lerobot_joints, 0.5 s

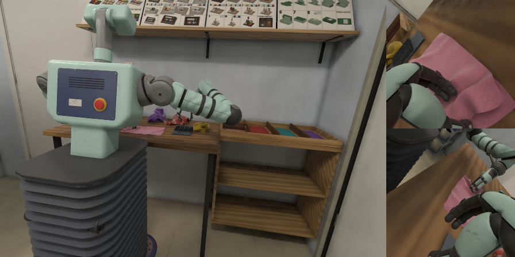R joints 23 71 1 120 141 -104 -16, 380 -281 920, 0 0 -100, 0 100 0, 44, tips 12 11 104, 18 67 105, 3 68 105. L joints 43 37 -29 107 105 -99 -8, 448 92 813, 0 0 -100, 2 100 0, 37, tips 13 -14 104, 18 -63 105, 3 -66 105. Torso joints 187. Base. Camera -650 -471 1158, 95 13 -27, 15 -99 6
{"right_j1.pos": 23.2, "right_j2.pos": 70.8, "right_j3.pos": 1.3, "right_j4.pos": 120.3, "right_j5.pos": 141.1, "right_j6.pos": -104.3, "right_j7.pos": -16.4, "right_grip.pos": 54, "right_thumb_x.pos": 12.1, "right_thumb_y.pos": 11.4, "right_thumb_z.pos": 104.2, "right_index_x.pos": 18.0, "right_index_y.pos": 67.4, "right_index_z.pos": 105.3, "right_middle_x.pos": 3.1, "right_middle_y.pos": 67.6, "right_middle_z.pos": 105.3, "left_j1.pos": 43.5, "left_j2.pos": 37.4, "left_j3.pos": -28.8, "left_j4.pos": 107.2, "left_j5.pos": 105.4, "left_j6.pos": -99.1, "left_j7.pos": -8.4, "left_grip.pos": 46, "left_thumb_x.pos": 13.0, "left_thumb_y.pos": -14.5, "left_thumb_z.pos": 104.2, "left_index_x.pos": 17.6, "left_index_y.pos": -63.4, "left_index_z.pos": 104.8, "left_middle_x.pos": 3.3, "left_middle_y.pos": -65.7, "left_middle_z.pos": 104.7, "t1.pos": 187.1, "forward.pos": 0.0, "left.pos": 0.0, "turn_left.pos": 0.0}

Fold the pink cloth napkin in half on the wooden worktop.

{"right_j1.pos": 23.1, "right_j2.pos": 70.8, "right_j3.pos": 1.3, "right_j4.pos": 120.3, "right_j5.pos": 141.1, "right_j6.pos": -104.3, "right_j7.pos": -16.4, "right_grip.pos": 54, "right_thumb_x.pos": 12.3, "right_thumb_y.pos": 11.9, "right_thumb_z.pos": 104.2, "right_index_x.pos": 18.0, "right_index_y.pos": 67.6, "right_index_z.pos": 105.4, "right_middle_x.pos": 3.2, "right_middle_y.pos": 68.1, "right_middle_z.pos": 105.3, "left_j1.pos": 43.4, "left_j2.pos": 37.3, "left_j3.pos": -28.9, "left_j4.pos": 107.2, "left_j5.pos": 105.3, "left_j6.pos": -99.1, "left_j7.pos": -8.4, "left_grip.pos": 8, "left_thumb_x.pos": 13.7, "left_thumb_y.pos": -30.5, "left_thumb_z.pos": 102.3, "left_index_x.pos": 17.7, "left_index_y.pos": -48.6, "left_index_z.pos": 103.4, "left_middle_x.pos": 3.3, "left_middle_y.pos": -52.5, "left_middle_z.pos": 104.1, "t1.pos": 187.1, "forward.pos": 0.1, "left.pos": 0.0, "turn_left.pos": 0.0}
